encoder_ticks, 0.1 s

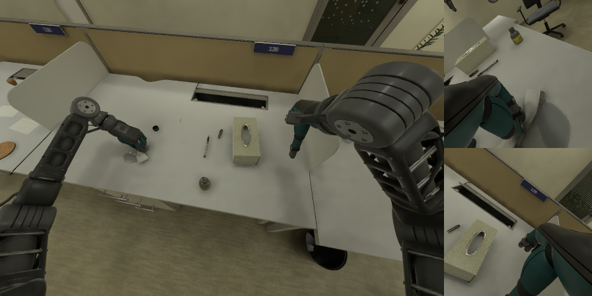R joints 71 33 -43 119 52 -115 58, 495 -129 1001, 0 0 -100, 100 0 0, 96, tips 15 -12 123, 21 106 124, 4 106 125, -13 107 122. L joints 33 56 -17 79 95 -100 -82, 499 430 765, 0 0 -100, 1 100 0, 0, tips 15 -38 125, 21 -51 126, 3 -49 125, -12 -47 122. Torso joints 171. Base. Head 10 58. Camera 228 12 1320, 52 9 -85, 18 -98 0
2857,2425,1557,3405,2640,737,2708,96,15,-12,123,21,106,124,4,106,125,-13,107,122,2421,2685,1850,2950,3134,914,1112,0,15,-38,125,21,-51,126,3,-49,125,-12,-47,122,171,0,0,2048,2163,2712

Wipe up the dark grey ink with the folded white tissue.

2857,2424,1557,3405,2641,737,2708,96,15,-12,123,21,106,124,4,106,125,-13,107,122,2420,2687,1851,2944,3135,912,1105,0,16,-53,120,20,-41,122,4,-45,123,-12,-47,122,170,0,0,2048,2163,2712
